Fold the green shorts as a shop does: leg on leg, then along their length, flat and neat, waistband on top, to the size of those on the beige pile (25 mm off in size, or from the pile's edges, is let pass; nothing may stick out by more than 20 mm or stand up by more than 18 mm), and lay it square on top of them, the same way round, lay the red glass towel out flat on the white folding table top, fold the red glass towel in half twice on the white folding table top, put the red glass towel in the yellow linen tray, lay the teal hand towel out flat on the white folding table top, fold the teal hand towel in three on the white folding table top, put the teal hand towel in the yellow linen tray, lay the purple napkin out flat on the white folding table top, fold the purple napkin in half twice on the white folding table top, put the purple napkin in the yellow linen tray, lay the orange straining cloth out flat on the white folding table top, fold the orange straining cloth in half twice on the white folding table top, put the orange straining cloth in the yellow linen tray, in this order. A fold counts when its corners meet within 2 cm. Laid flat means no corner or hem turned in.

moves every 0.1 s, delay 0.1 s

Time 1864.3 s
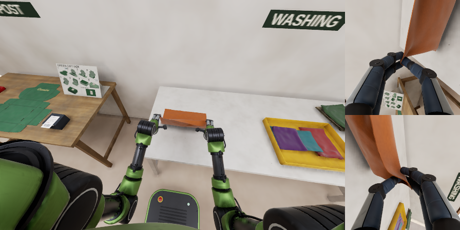C552 R563668367519537591507407536000t500495646i512504646m488505648e558657241 L477664375516537591494593463000t500505646i512495648m488496648e449657253 E508552

R498512486497500501500 L498513486497500501500
R498512486497500500500 L498513486497500501500
R498513485497500500500 L498513486497500500500
R498513485497500501500 L498513485497500500500
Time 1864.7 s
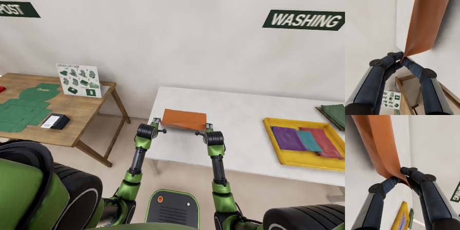C552 R562673362519541589508409540000t500495646i512504646m488505648e558657237 L476669371516541590493591460000t500505646i512495648m488496648e447657249 E508552

R498513485497500501500 L498513485497500500500
R498513486 L499512485497500501500
R498512486497500500500 L499513485497500501500
R499513486497500500500 L498513485497500501500
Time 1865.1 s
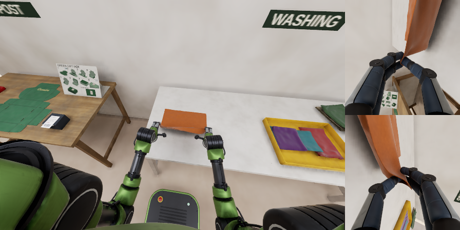C552 R561677357518544588509410543000t500495646i512504646m488505648e558657232 L476673366515544588492590457000t500505646i512495648m488496648e446657244 E508552

R499512486497500501500 L497513485497500500500
R499513486497500501500 L497513485497500500500
R498513486497500501500 L498513485497500500500
R498513486497500500500 L498514485497500501500
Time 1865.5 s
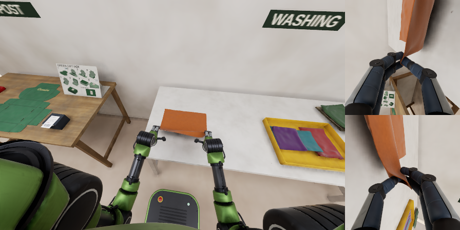C552 R561682353518547586510412546000t500495646i512504646m488505648e558657228 L475678361515547587492588454000t500505646i512495648m488496648e445656240 E508552

R498512486497500500500 L498514485497500501500
R498512485497500501500 L498513486497500500500
R498512485497500501500 L498513485497500500500
R498512486497500501500 L498513485497500500500
